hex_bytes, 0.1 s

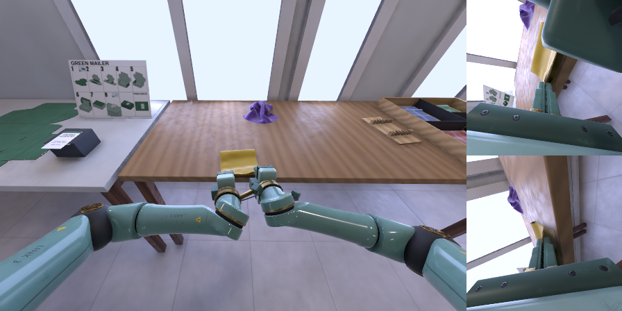R 86 421 385, -11 37 92, -2 93 -37, 2. L -24 420 360, -7 37 93, 9 93 -37, 2. Base. Head 0 42. Camera 449, 0 67 74, 100 0 0

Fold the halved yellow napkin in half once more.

8077FD7CD800800800FF88058017D1800800800FFF800800800800800
